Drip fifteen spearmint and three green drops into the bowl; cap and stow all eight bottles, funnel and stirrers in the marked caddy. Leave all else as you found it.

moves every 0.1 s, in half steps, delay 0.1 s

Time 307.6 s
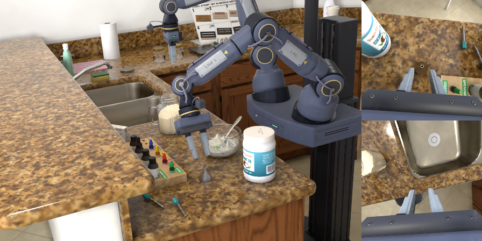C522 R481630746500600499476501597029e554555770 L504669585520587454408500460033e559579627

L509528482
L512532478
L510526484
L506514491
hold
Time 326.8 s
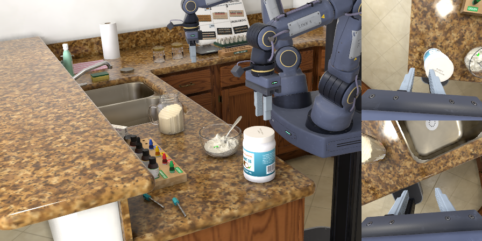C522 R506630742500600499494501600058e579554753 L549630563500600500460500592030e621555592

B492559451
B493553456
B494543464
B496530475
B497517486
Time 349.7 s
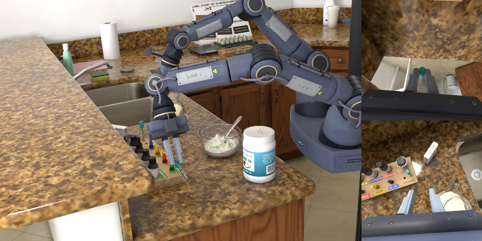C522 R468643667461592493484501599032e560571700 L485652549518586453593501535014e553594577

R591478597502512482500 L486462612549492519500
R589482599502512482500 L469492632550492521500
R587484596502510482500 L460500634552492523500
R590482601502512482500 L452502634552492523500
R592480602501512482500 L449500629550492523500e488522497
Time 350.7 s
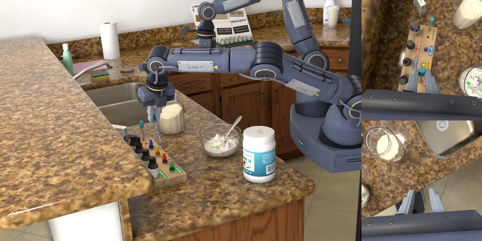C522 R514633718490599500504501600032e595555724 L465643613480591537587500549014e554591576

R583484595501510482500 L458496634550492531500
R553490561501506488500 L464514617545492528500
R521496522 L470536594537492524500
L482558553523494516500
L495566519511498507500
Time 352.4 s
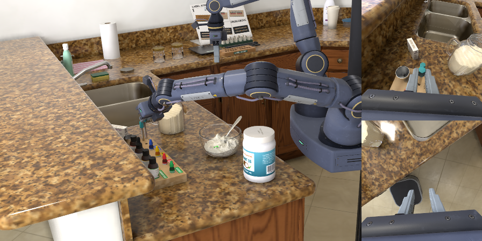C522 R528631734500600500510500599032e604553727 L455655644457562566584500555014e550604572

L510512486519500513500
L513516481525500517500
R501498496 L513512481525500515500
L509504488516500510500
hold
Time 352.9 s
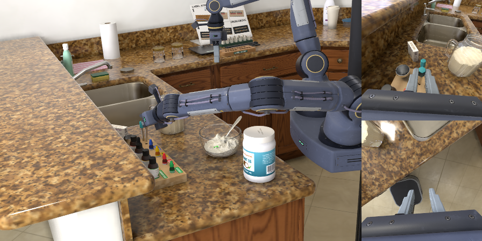C522 R528631734500600500511500599032e604553727 L457658640452547574584500555014e552613560

hold
hold
hold
L500502500
L500506502
L500510502
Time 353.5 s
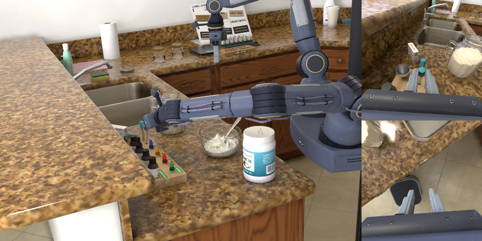C522 R528631734500600500510500599032e604553727 L457659640451544575584500555014e552615558

L500508500
L502506499
L505504497
L505502497
L505500495
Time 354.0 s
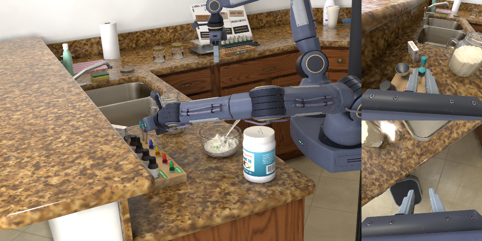C522 R528631734500600500510500599032e604553727 L456661640451544575584500555014e552617558

L505502497499500498500
L501502502493500496500
L498500508489500493500
L498498510487500493500
L498498510489500493500
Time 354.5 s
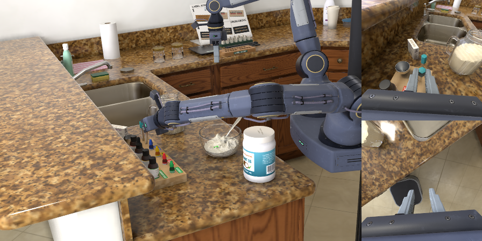C522 R528631734500600500510500599032e604553727 L456662640452549573584500555014e551614561

L498500508489500493500
L496500507489500493500
L496502507489500493500
L496504507491500494500
L499506506491500494500
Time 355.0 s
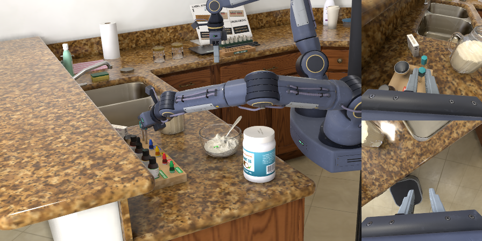C522 R528631734500600500510500599032e604553727 L455663642456559568584500555014e549609569

L499506504
L501504502
L502504500
hold
hold
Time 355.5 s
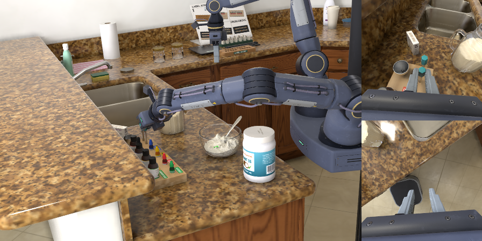C522 R528631734500600500510500599032e604553727 L454664644457563565584500555014e548608572

L502500499500500500518
hold
hold
hold
hold
hold
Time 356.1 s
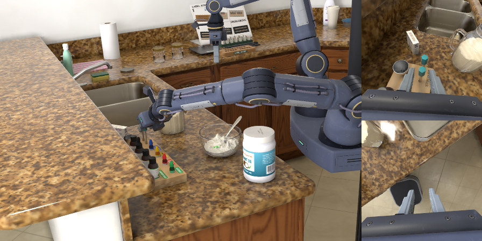C522 R528631734500600500510500599032e604553727 L454665644458563565584500555032e548609572

hold
hold
hold
hold
hold
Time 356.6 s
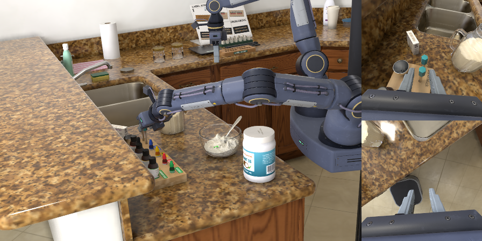C522 R528631734500600500510500599032e604553727 L454664644458563565584500555032e548609572

L502496500
hold
hold
L507494496
L523464481
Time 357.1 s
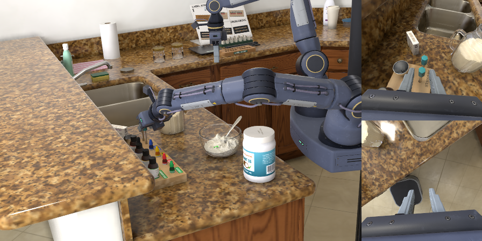C522 R528631734500600500510500599032e604553727 L454664644458563565584500555032e548608572

L542432465498496500500
R504498499 L557424461491480494500
L568432468485464488500
L581442475482454483500
L590450477483448479500
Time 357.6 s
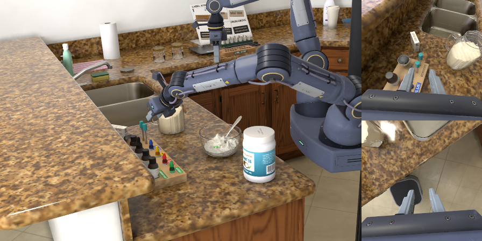C522 R528631734500600500511500599032e604553727 L465650636452568556576500565032e559587569

L596456481483448477500
L599452484486446476500
L599452486487448476500
L599452486488448474500e578452544
L600452488490448473500
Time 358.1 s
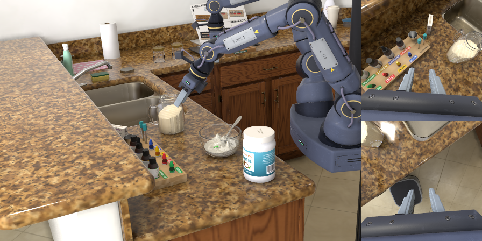C522 R528631734500600500510500599032e604553727 L490638632449583522537499593032e585558587

L599452492493446471500
L600452494497446470500
L593456492499450473500
L561470495500468484500
hold
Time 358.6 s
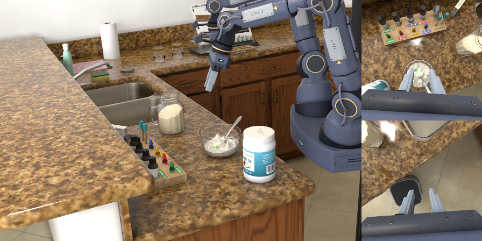C522 R528631734500600500510500599032e604554727 L515626629466594497490499600032e600551591

hold
L502500500499500498500
hold
L502498499
R502498499500500500540 L502498499500500500540
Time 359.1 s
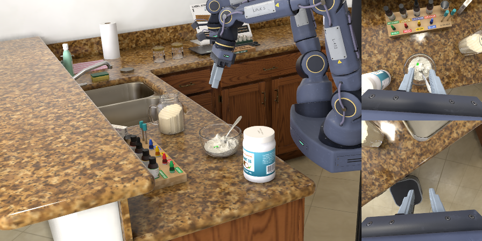C522 R528631734500600500510500599032e604554727 L518624629470595495485500599032e601551592

R502498499500500500540 L502500499500500500540
R502498499500500500540 L502500499500500500540
R502498499500500500540 L502498499500500500540
R502498499500500500540 L502498499500500500540
R502498499500500500540 L502498499500500500540
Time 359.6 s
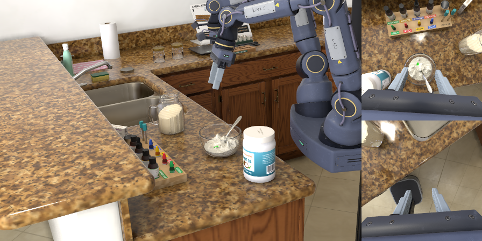C522 R528631734500600500510500599052e604554727 L518624629470595495485500599066e600551592

R502498499500500500540 L502500499500500500538
R502498499500500500537
hold
L502498499
hold
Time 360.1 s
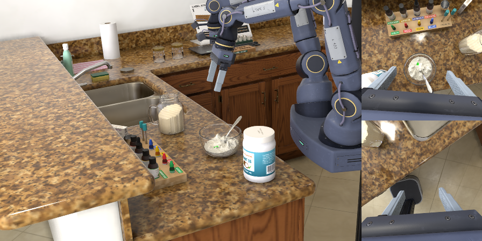C522 R528631734500600500511500599082e604554727 L517624629470595495485500599110e600551592

hold
hold
hold
hold
hold
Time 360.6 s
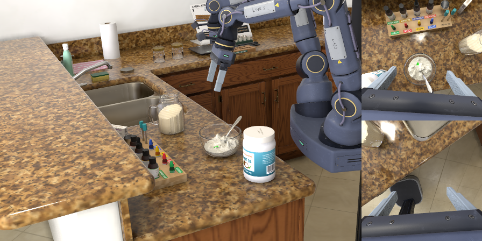C522 R528631734500600500510500599109e604554727 L517624629470595495485500599110e600551592

hold
hold
hold
hold
hold
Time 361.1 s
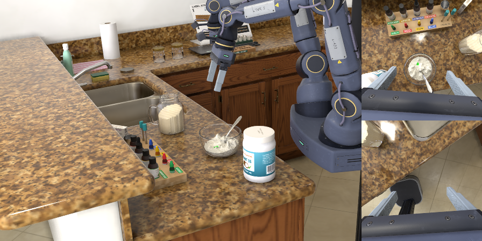C522 R528631734500600500510500599109e604554727 L517624629470595495485500599110e600551592

done
